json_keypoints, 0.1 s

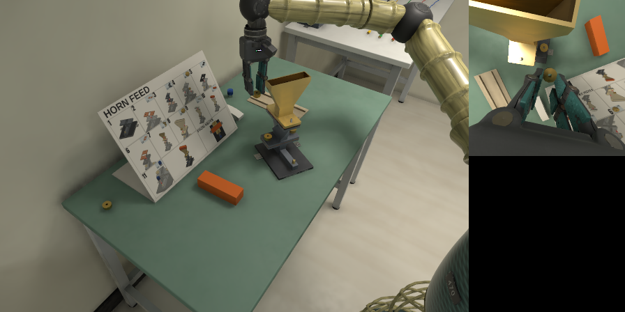R 672 -514 223, -7 17 -98, 89 45 1, 23. Base. Camera 597 354 781, 11 -70 -70, -99 -17 1
{"arm": {"points": [680.4, -533.7, 341.4, 653.1, -523.6, 223.0, 691.6, -504.1, 223.7]}, "base": [0.0, 0.0, 0.000]}

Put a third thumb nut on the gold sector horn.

{"arm": {"points": [649.3, -550.8, 348.0, 624.1, -542.4, 229.8, 652.5, -523.8, 229.9]}, "base": [0.1, 0.0, 0.000]}
